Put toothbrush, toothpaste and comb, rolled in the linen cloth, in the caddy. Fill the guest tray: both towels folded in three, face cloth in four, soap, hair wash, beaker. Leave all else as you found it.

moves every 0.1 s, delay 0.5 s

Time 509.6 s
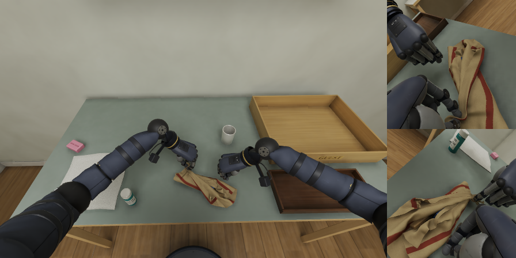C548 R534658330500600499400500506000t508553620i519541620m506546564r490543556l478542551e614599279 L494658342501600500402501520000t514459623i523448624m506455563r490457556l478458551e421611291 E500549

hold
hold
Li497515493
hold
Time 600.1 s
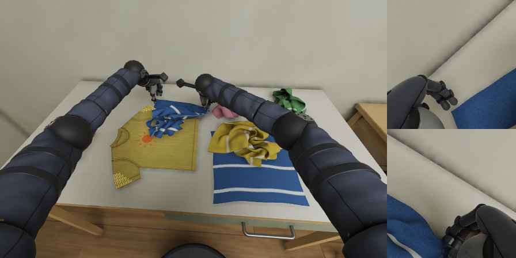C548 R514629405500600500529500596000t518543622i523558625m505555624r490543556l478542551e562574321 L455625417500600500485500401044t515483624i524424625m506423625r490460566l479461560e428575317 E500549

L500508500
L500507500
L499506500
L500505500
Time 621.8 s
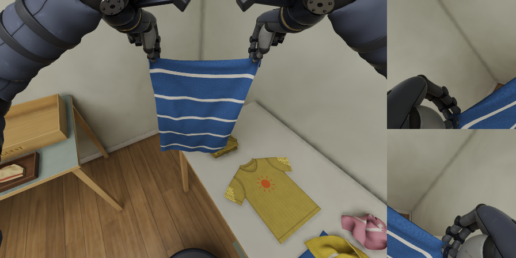C548 R541548361500598521499479598000t519544622i523558625m505553623r490543556l478542551e610545307 L475548360499598521503521402000t514456621i523442624m506442624r490457556l478458551e404543311 E500549

B500500587
B500500587
B500500586
B500500585
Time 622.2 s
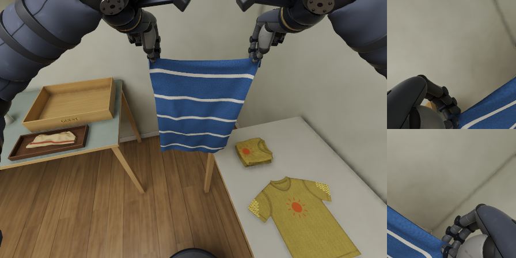C548 R541548361500598521499479598000t519544622i523559625m505553623r490543556l478542551e610545307 L475548360499598521503521402000t514456621i523442624m506441624r490457556l478458551e405543311 E500549

Lm500510496 B500500584
B500500582
B500500580
B501500578
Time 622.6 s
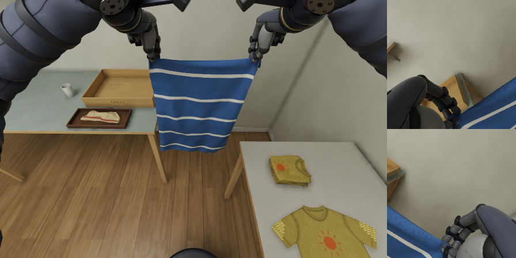C548 R541548361500598521499479598000t519544621i523559625m505552623r490543556l478542551e612544303 L475548360499598521503521402000t513456621i523443624m506441624r490457556l478458551e407543314 E500549

B501500576
B500500574
B500500571
B500500568
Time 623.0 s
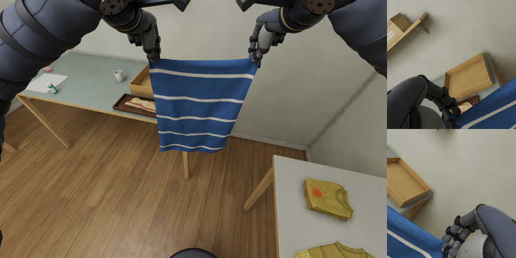C548 R541548361500598521499479598000t520544621i523559625m505552623r490543556l478542551e610545307 L475548360499598521503521402000t513456621i523443624m506441624r490457556l478458551e405543311 E500549

B500500565
B500500562
B500500558
L501500500 B500500555
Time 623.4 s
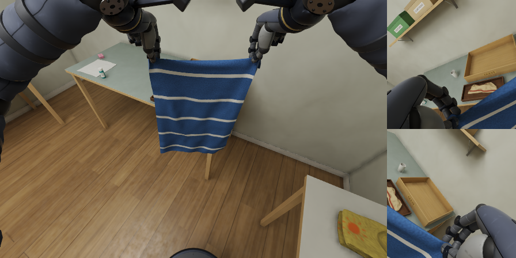C548 R541548361500598521499479598000t520544621i523559625m505552622r490543556l478542551e610544307 L475548360499598521503521402000t513456621i523443624m506441624r490457556l478458551e405543311 E500549

B500500551
R501500499 B500500548
Lt505483493 B500500544
B500500539
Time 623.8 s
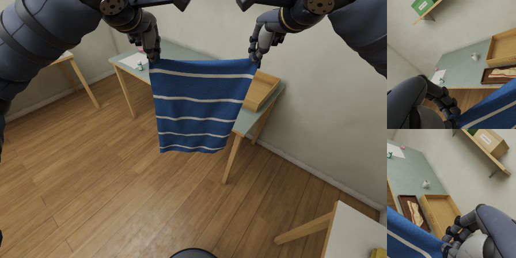C548 R541548361500598521499479598000t520544621i523559625m505551622r490543556l478542551e610545307 L475548360499598522503522402000t513456621i523443624m506441624r490457556l478458551e405543311 E500549

B500500535
Li499509497 B500500531
L502499500t505482492m499511495 B500500527
B500500522
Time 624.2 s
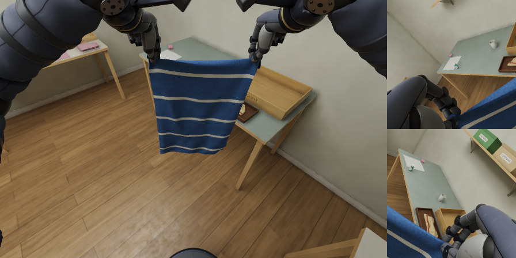C548 R541548361500598521499479598000t520545621i523559625m505551622r490543556l478542551e611545305 L475548360499598522503522402000t512456621i523444624m506441624r490457556l478458551e406543313 E500549

Lm499512495 B500500518
R502499499 L501500500500501500500 B500500513
B500500509
hold
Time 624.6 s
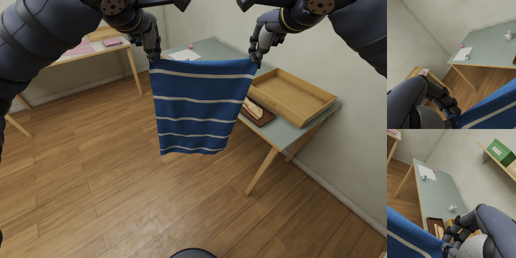C548 R541548361500598521499479598000t520545621i523559625m505551622r490543556l478542551e610545307 L475548360499598521503522402000t513456622i524444624m507441625r490457556l478458551e405543312 E500549

B502500500
B506500498
L500500500 B511500496
B516500493
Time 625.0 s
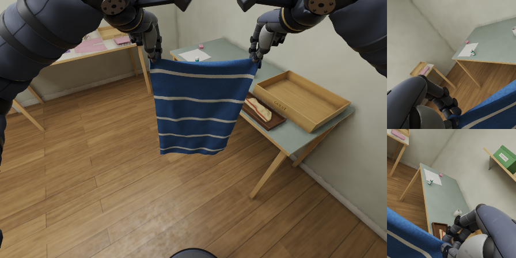C548 R541548360500598521499479598000t520545621i523559625m505551622r490543556l478542551e610545307 L476548360499598521502521402000t512456622i524444624m506441625r490457556l478458551e405543312 E500549

B522499491
B527499490
B532499490
B536499489
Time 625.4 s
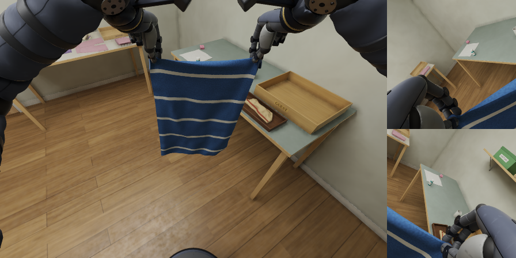C548 R541547361500598522499478598000t520545621i523559625m505551622r490543556l478542551e610545308 L475548360499598522502522402000t512456622i524444624m506441625r490457556l478458551e405543313 E500549

B541499487
B545499485
R500501502 B549499483
B553499482
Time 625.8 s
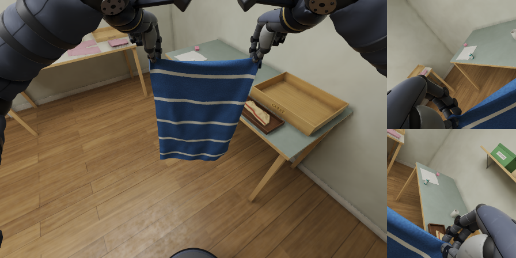C548 R541548360500598522499478598000t520545621i523559625m505551622r490543556l478542551e610545307 L475548360499598522502522402000t512456622i524444624m506441625r490457556l478458551e405543312 E500549

B556499481
R501500501 B559499479
R501500500 L501500501 B562499477
B564498476
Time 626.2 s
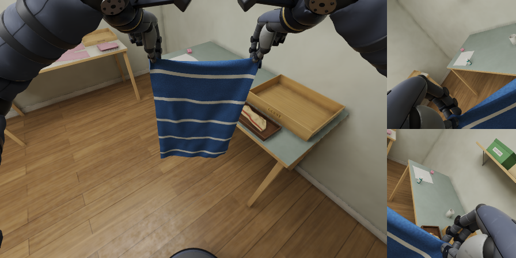C548 R541547361500598522499478598000t520545621i523559625m505551622r490543556l478542551e610545307 L475548360499598522502522402000t513456622i524444624m506441625r490457556l478458551e405543312 E500549

B566498475
B568498477
B569499477
B569498476
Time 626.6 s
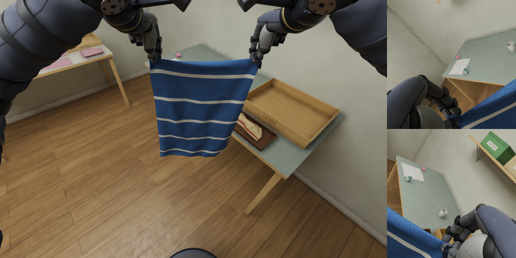C548 R541548360500598521499479598000t520545621i523559625m505551622r490543556l478542551e610545304 L475548360499598522502522402000t513456622i524444624m506441625r490457556l478458551e404543308 E500549

B569498474
B569498475
B569498476
B568498476
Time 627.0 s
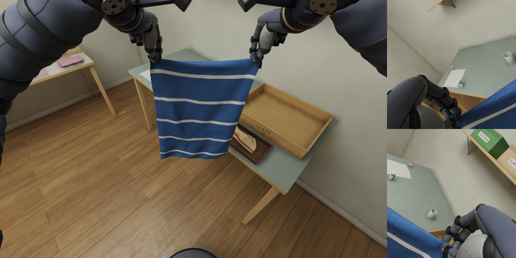C548 R541548360500598521499479598000t520544621i523559625m505551622r490543556l478542551e610545307 L476548360499598522502522402000t513456622i524444624m506441625r490457556l478458551e405543312 E500549

B567499477
B565499478
B563498477
B560498477
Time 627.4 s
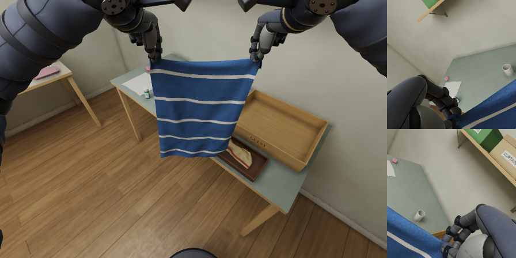C548 R541548360500598521499479598000t520544621i523559625m505551622r490543556l478542551e610545307 L476548360499598521502521402000t513456622i524444624m506441625r490457556l478458551e405543312 E500549

B557499480
B553499482
L499499498 B550499482
R499499498 B546499484
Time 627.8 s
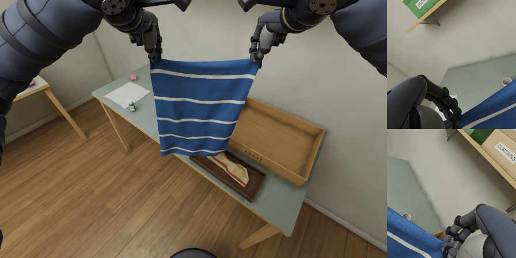C548 R541548360500598521499479598000t520544621i523559625m505551622r490543556l478542551e611545306 L476549360499598521502521402000t513456622i524444624m506441625r490457556l478458551e405543311 E500549

Li498509496 B542499486
B538499487
B533499489
B528500491
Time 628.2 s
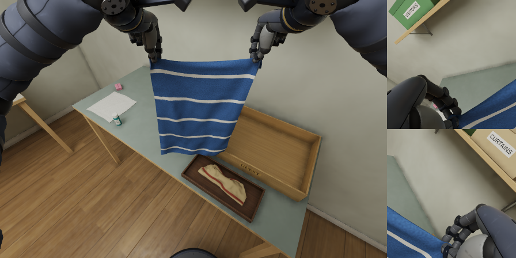C548 R541548360500598521499479598000t520544621i523559625m505552622r490543556l478542551e610545306 L476548360499598521502521402000t513456622i524444624m506441625r490457556l478458551e405543311 E500549

B523500494
B518500494
B513500495
B508500497
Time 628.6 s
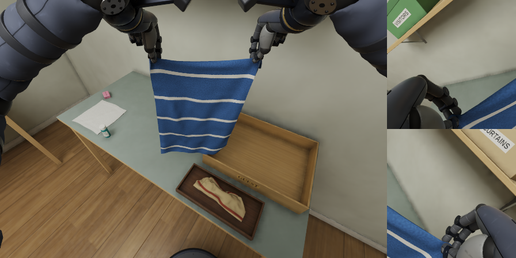C548 R541548360500598521499479598000t520544621i523559625m505552622r490543556l478542551e610545306 L475549360499598521502521402000t513456622i524444624m506441625r490457556l478458551e405543311 E500549

B503500496
B500500488
B499500474
R502499498 L502499498 B500500459
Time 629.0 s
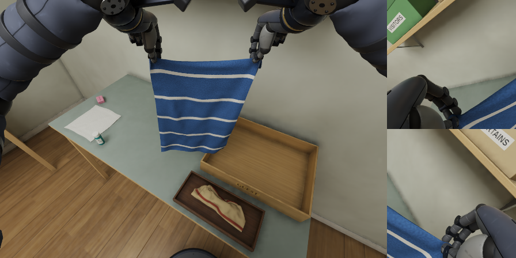C548 R541548360500598521499479598000t520544621i523559625m505552622r490543556l478542551e610545306 L475549360499598521502521402000t513456622i524444624m506441625r490457556l478458551e405543311 E500549

R504500500 L504500500 B500500446
B500500437
L504500501 B500500431
B500500428
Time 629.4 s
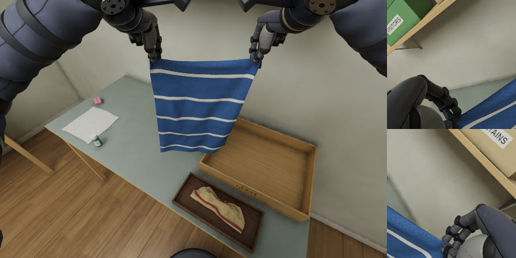C548 R541548360500598521499479598000t519544621i523559625m505552622r490543556l478542551e611545307 L475548360499598521502522402000t513456622i524444624m506441625r490457556l478458551e406543312 E500549

R500499497 B500500428
B500500432
B499500438
B499500447
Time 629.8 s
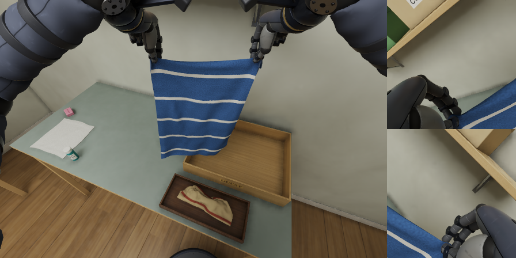C548 R542548360500598521499479598000t519544621i523559625m505552622r490543556l478542551e610545306 L476549360499598521502521402000t514456622i524443624m506441625r490457556l478458551e405543311 E500549

L498500500 B500500459
R498499500 B500500474
R497499501 B500500489
R495499500 L496500499
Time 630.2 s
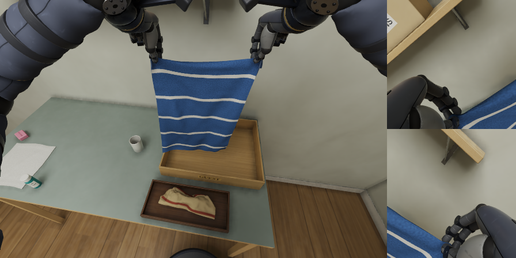C548 R542548360500598521499479598000t519544621i523559625m505552622r490543556l478542551e610545306 L476548360499598521502521402000t514456622i524443624m506442625r490457556l478458551e405543312 E500549

R496500500
hold
hold
hold
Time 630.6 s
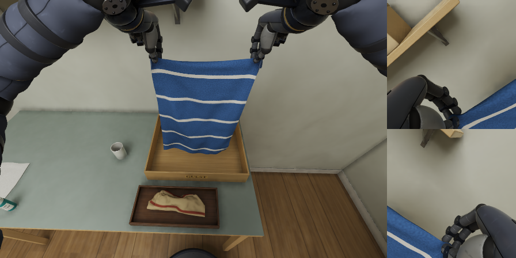C548 R542548360499598521499479598000t519544621i523559625m505552622r490543556l478542551e610545306 L476548360499598521502521402000t514456622i524443624m506442625r490457556l478458551e404543312 E500549

hold
hold
hold
hold
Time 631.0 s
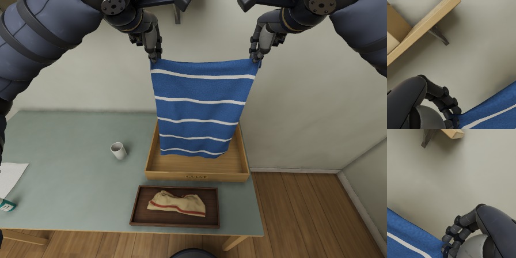C548 R541548360500598521499479598000t519544621i523559625m505552622r490543556l478542551e610545307 L476548360499598521502521402000t514456622i524443624m506442625r490457556l478458551e405543312 E500549

hold
hold
hold
hold
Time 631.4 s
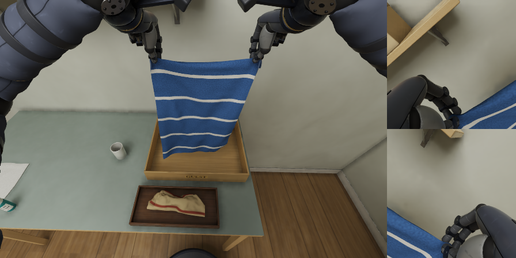C548 R541548361500598521499479598000t519544621i523559625m505552622r490543556l478542551e610545307 L476548360499598521502521402000t514456622i524443624m506442625r490457556l478458551e405543312 E500549

hold
hold
hold
hold
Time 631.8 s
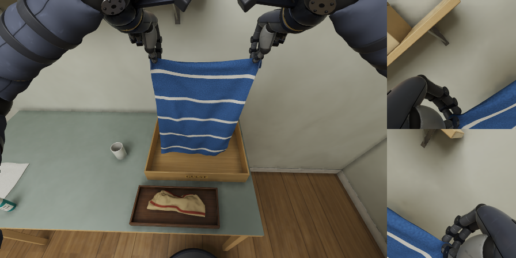C548 R541548361500598521499479598000t519544621i523559625m505552622r490543556l478542551e610545307 L476548360499598521502521402000t514456622i524443624m506442625r490457556l478458551e405543312 E500549

hold
hold
hold
hold
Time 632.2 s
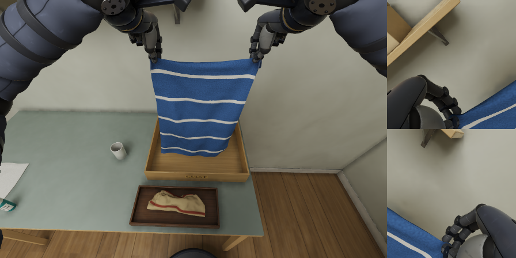C548 R541548361500598521499479598000t519544621i523559625m505552622r490543556l478542551e610545307 L476548360499598521502521402000t514456622i524443624m506442625r490457556l478458551e405543312 E500549

hold
hold
hold
hold
